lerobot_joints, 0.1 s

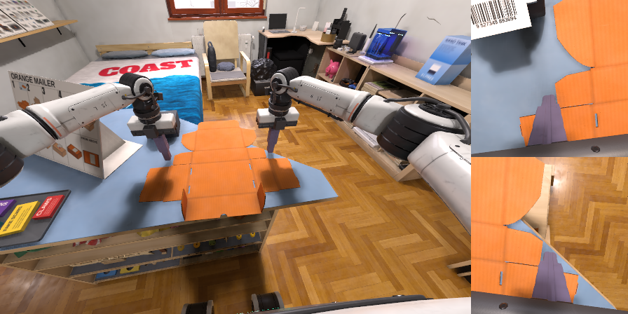R joints 84 23 -85 58 -96 90 -146, 600 -194 28, 0 0 -100, 0 -100 0, 0. L joints 86 25 -88 59 -93 88 -146, 598 202 29, 0 0 -100, 0 -100 0, 0. Torso joints 255. Base. Head -6 46. Camera 150 -8 465, 69 -7 -72, -10 -99 0
{"right_j1.pos": 84.0, "right_j2.pos": 23.5, "right_j3.pos": -84.5, "right_j4.pos": 58.1, "right_j5.pos": -96.4, "right_j6.pos": 89.7, "right_j7.pos": -145.6, "right_grip.pos": 0, "left_j1.pos": 85.7, "left_j2.pos": 25.0, "left_j3.pos": -88.0, "left_j4.pos": 59.2, "left_j5.pos": -93.3, "left_j6.pos": 88.2, "left_j7.pos": -145.8, "left_grip.pos": 0, "t1.pos": 254.7, "forward.pos": 0.0, "left.pos": 0.0, "turn_left.pos": 0.0, "pan.pos": -6.0, "tilt.pos": 46.1}

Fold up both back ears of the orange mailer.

{"right_j1.pos": 82.8, "right_j2.pos": 23.2, "right_j3.pos": -84.9, "right_j4.pos": 57.9, "right_j5.pos": -97.0, "right_j6.pos": 88.4, "right_j7.pos": -145.5, "right_grip.pos": 0, "left_j1.pos": 84.6, "left_j2.pos": 24.9, "left_j3.pos": -88.3, "left_j4.pos": 58.7, "left_j5.pos": -93.8, "left_j6.pos": 86.9, "left_j7.pos": -146.2, "left_grip.pos": 0, "t1.pos": 254.7, "forward.pos": 0.0, "left.pos": 0.0, "turn_left.pos": 0.0, "pan.pos": -6.0, "tilt.pos": 46.1}
